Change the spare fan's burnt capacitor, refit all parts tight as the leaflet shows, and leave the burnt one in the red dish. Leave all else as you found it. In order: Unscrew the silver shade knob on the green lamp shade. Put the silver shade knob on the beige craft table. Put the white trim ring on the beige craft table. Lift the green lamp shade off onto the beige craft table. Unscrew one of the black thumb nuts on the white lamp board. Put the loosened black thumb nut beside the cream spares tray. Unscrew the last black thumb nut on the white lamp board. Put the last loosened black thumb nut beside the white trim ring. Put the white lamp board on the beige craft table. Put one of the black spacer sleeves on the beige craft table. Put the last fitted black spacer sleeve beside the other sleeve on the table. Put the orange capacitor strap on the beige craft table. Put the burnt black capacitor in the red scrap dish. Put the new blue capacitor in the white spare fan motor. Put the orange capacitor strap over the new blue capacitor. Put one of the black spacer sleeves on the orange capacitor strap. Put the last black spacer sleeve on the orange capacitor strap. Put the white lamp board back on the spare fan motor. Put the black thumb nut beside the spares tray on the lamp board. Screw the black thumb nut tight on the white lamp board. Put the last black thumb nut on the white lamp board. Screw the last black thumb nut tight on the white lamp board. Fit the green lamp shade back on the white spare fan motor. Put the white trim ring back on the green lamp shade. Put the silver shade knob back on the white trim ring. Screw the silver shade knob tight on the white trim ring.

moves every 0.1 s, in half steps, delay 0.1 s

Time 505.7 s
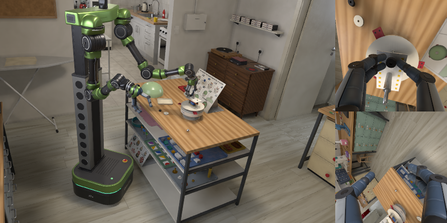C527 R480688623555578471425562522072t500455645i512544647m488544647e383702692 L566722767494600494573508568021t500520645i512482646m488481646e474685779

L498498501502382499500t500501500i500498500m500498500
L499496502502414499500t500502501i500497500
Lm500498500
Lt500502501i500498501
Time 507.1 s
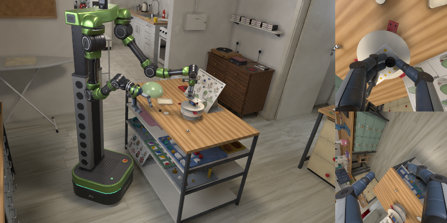C527 R480688623555578471425562522072t500455645i512544647m488544647e383702692 L566722767498600493520507598018t500518645i512483647m488482646e481679776

L500500500500554500500t500479490i500516493m500516493
L499500498498600501500t500481491i500514494
L499498498500636500500t500482492i500513495m500514494
L499498498499654498500t500483493m500514495
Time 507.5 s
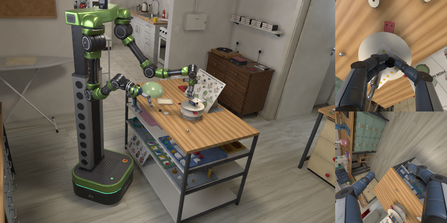C527 R480688623555578471425562522072t500455645i512544647m488544647e383702692 L567722767496600493541508591013t500515644i512486646m488485646e479681777

L499498496499660498500i500512496
L499496496499654496500i500511496
L497496497499614496500
Lt500484493i500510496m500512495
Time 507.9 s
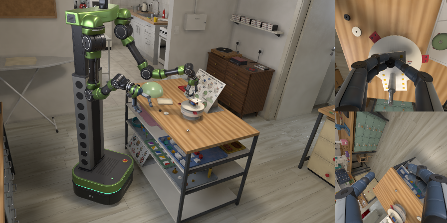C527 R480688623555578471425562522072t500455645i512544647m488544647e383702692 L567722766491600498595509531013t500516645i512487646m488485646e473686781

Lt500485494i500509497m500512496
L496498499499510498500m500511496
Lt500486494
Li500508497
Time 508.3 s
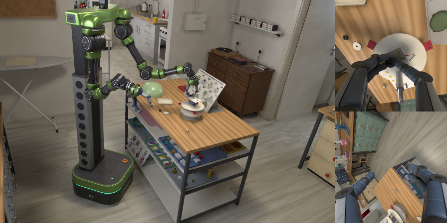C527 R480687623555578471425562522072t500455645i512544647m488544647e383702692 L567722766493600500600507503013t500516645i512487646m488485646e471688783

Lt500487495m500511496
Lt500490496i500506498m500508497
L496498499498498501500t500497499i500502499m500503499
L496498499498490501500t500501500i500499500m500499500
L496498499500460500500t500502500i500498500m500498500
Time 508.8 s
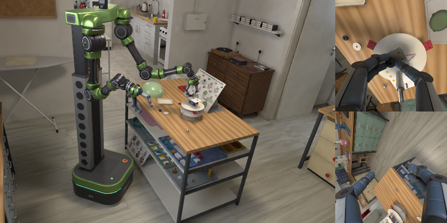C527 R480688623555578471425562522072t500455645i512544647m488544647e383702692 L567722766493600500600507503015t500517645i512486646m488484646e471688783

L496498501501424502500t500502500i500497500m500496500
L496498501501396502500t500503500i500496500m500496500
L497498503500384500500
L499498502502378499500t500501499
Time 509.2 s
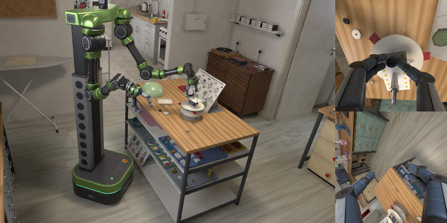C527 R480688623555578471425562522072t500455645i512544647m488544647e383702692 L566722766492600496591508541022t500521645i512483646m488480646e472687781

L499498502502378499500
L499498502502376499500i500498500
L499498502502382499500t500500501i500497500m500499500
L499496502504414499500t500501501
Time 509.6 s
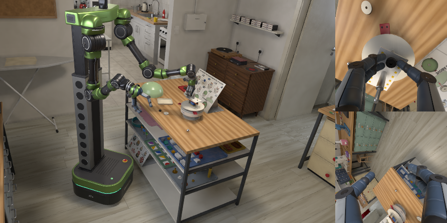C527 R480688623555578471425562522072t500455645i512544647m488544647e383702692 L566722766496600493546508588024t500521644i512481646m488479646e477683778

hold
L499498502502480499500
Lt500501500
hold
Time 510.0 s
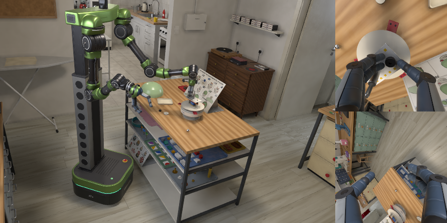C527 R480688623555578471425562522072t500455645i512544647m488544647e383702692 L567722767499600493519507598026t500522645i512479646m488479646e481679776

hold
L498498501t500496500i500503500m500504500
L496498501500502500500i500504500
L496498501500504500500t500496500m500505500
Lt500496500i500504500m500505500
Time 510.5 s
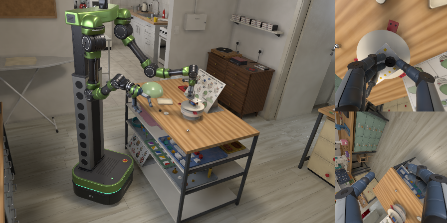C527 R480688623555578471425562522072t500455645i512544647m488544647e383702692 L567722767499600493519507598021t500519645i512481646m488482646e481679776

L498498501500504500500t500497499i500501499m500502499
L498498501500512500500t500489496i500508498m500508497
L500498500498554501500t500487495i500509497m500510496
L499496498498600501500t500491496i500506498m500508497
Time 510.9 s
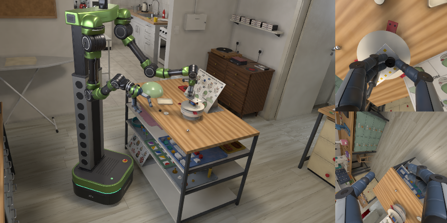C527 R480688623555578471425562522072t500455645i512544647m488544647e383702692 L566722767498600493523507597015t500516645i512485645m488484646e481679776

L499496498500636500500t500490496i500506498m500509497
L499496498499652498500t500488495i500507497m500510496
L499498498499660498500t500485494i500509497m500511496
L498496499499654496500t500483492i500510496m500513495
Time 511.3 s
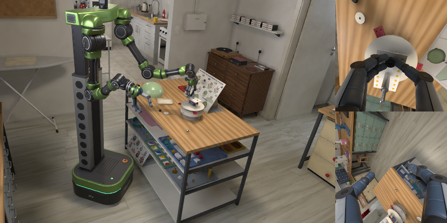C527 R480688623555578471425562522072t500455645i512544647m488544647e383702692 L567722767492600495580509559014t500516644i512486645m488485646e475684779

L498496499499614496500t500481491i500511495m500514494
Lt500480490i500511495m500515494
L496496499499528496500t500481491
hold
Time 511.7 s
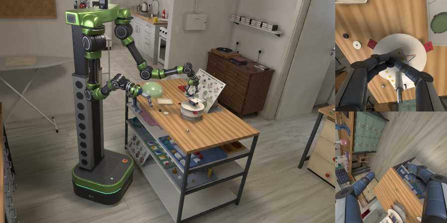C527 R480688623555578471425562522072t500455645i512544647m488544647e383702692 L567722766492600500600508505012t500516644i512487645m488485646e471687782

hold
hold
L496496499500498500500t500485494i500509497m500511496
L496496499500490500500t500495498i500503499m500504499
L496496501501458502500t500501500i500499500m500499500
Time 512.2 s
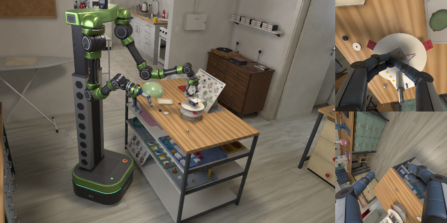C527 R480688623555578471425562522072t500455645i512544647m488544647e383702692 L567722766493600500600507502013t500516644i512487645m488485646e471688783

L496496501501424502500t500502500i500498500m500498500
L496498501500396500500t500502500i500496500m500497500
L497498503500382500500i500497500
L497498503500378500500
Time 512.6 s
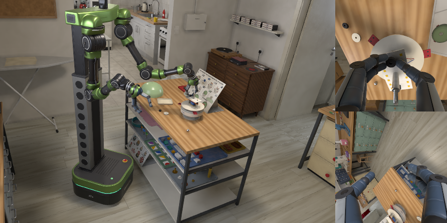C527 R480688623555578471425562522072t500455645i512544647m488544647e383702692 L567722766492600497594508533018t500519645i512485645m488483646e472687781

L499498502502378499500t500500499
L499498502502376499500
L498498501502382499500
L499496502502414499500
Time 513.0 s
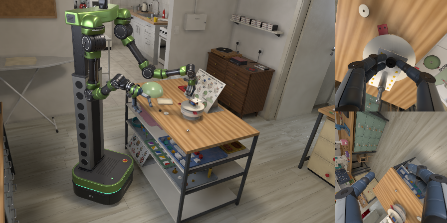C527 R480688623555578471425562522072t500455645i512544647m488544647e383702692 L566722767495600493554508584020t500520644i512483645m488481646e477683778

L499496502502450499500i500499500m500499500
Lt500501501i500497501m500498500
Lt500502501
Lt500502501i500497501m500498500
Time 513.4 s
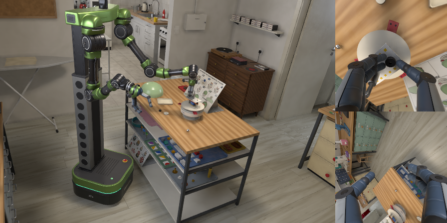C527 R480688623555578471425562522072t500455645i512544647m488544647e383702692 L567722767499600493519507598021t500520644i512482645m488481646e481679776

Lt500502501
Lt500498501i500503501m500503501
L498500501500502500500t500497501
Lt500496500i500505500m500505500
L496500501500504500500i500501500m500502500
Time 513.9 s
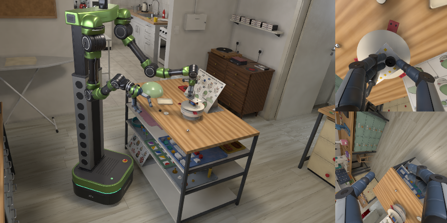C527 R480688623555578471425562522072t500455645i512544647m488544647e383702692 L567722767499600493519507598021t500520646i512482647m488481647e481679776

L496498501500504500500t500493498i500506498m500506498
L496498501500504500500t500486495i500512496m500511496
L498498501500512500500t500484493i500514495m500514495
L498498501500552500500i500511496
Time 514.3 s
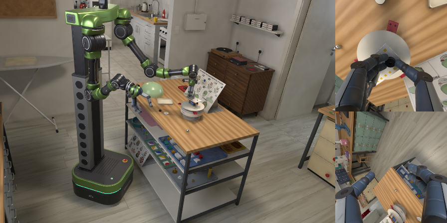C527 R480688623555578471425562522072t500455645i512544647m488544647e383702692 L567722767498600493521507598014t500516645i512486646m488484646e481679776

L499498498500600500500t500488495i500509497m500510496
L499496498500636500500t500490496i500508497m500509497
L498496499499654498500t500489496m500510497
L498498499499660498500t500486495i500509497
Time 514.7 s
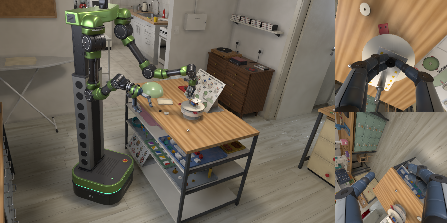C527 R480688623555578471425562522072t500455645i512544647m488544647e383702692 L567722767494600494565509575013t500517645i512487646m488485646e477683778

L498498499499654496500t500484494i500510496m500511496
L498498499499614496500t500485494
L498498499499566496500i500508497m500510496
Lt500486494m500509496
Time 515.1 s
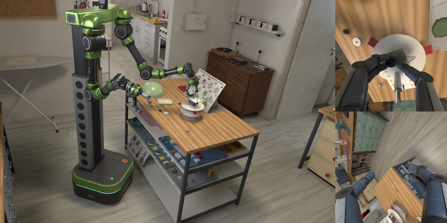C527 R480688623555578471425562522072t500455645i512544647m488544647e383702692 L567722766492600500599508510013t500517645i512487646m488486646e472687782

L498498501499510498500t500487495
hold
Li500508497
Lt500490497i500505498m500506498
Lt500493498i500504499m500505499
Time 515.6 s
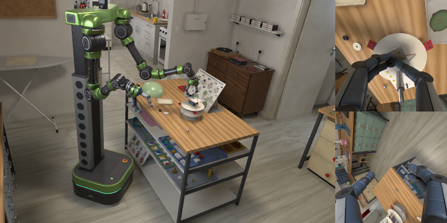C527 R480688623555578471425562522072t500455645i512544647m488544647e383702692 L567722766493600500600507502014t500517645i512486646m488485646e471688783

Lt500497499i500501499m500502499
L496498501500490500500t500501500i500499500m500499500
L496498501500460500500t500502500i500498500m500498500
L496498501500424500500t500503500i500497500m500497500
L497498503500398500500t500503500i500496500m500496500
L497498503500384500500i500497500
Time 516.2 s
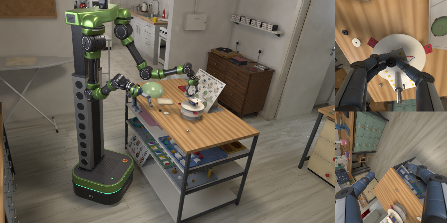C527 R480688623555578471425562522072t500455645i512544647m488544647e383702692 L567722766493600499598507519019t500520645i512484646m488483646e471687782

L499496502500378500500m500498500
L499498502502376499500i500497500m500498500
L499498502502376499500
L499498502502384499500
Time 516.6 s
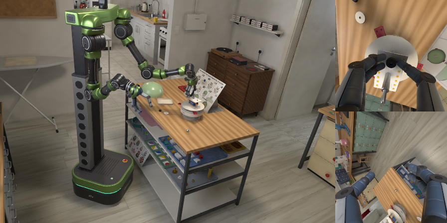C527 R480688623555578471425562522072t500455645i512544647m488544647e383702692 L566722767494600494567508574024t500522645i512481646m488480647e476684778

L499496502502414499500t500501500i500498500
L499496502502450499500
hold
hold
